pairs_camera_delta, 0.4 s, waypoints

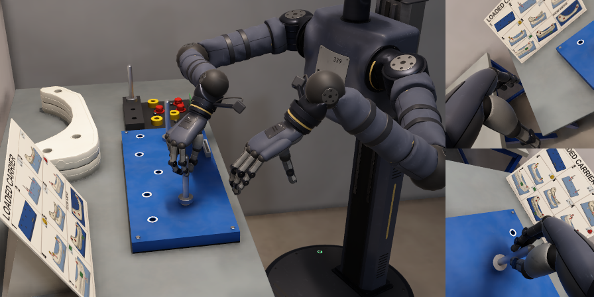R -89 52 1545, -5 90 43, -67 29 -69, 8, tips 15 34 124, 23 55 125, 6 58 125, -10 43 57, -22 42 51. L 82 64 1247, -1 88 47, 98 -8 16, 96, tips 15 12 123, 21 -106 124, 4 -106 125, -13 -107 122, -28 -104 102. Base. Camera 903, 1 -88 -47

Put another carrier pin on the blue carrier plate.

R: position x=-1 y=+7 z=+3 rotation rx=+0.0 ry=+0.1 rz=+0.0 grip=-8 thumb thumb_x=+0 thumb_y=+11 thumb_z=-4 index index_x=-1 index_y=-2 index_z=-1 middle middle_x=+0 middle_y=-8 middle_z=-3 ring ring_x=+0 ring_y=+0 ring_z=-1 little little_x=+0 little_y=+0 little_z=+0 | L: position x=+0 y=+0 z=+0 | base forward=+0 left=+0 turn_left=+0.0
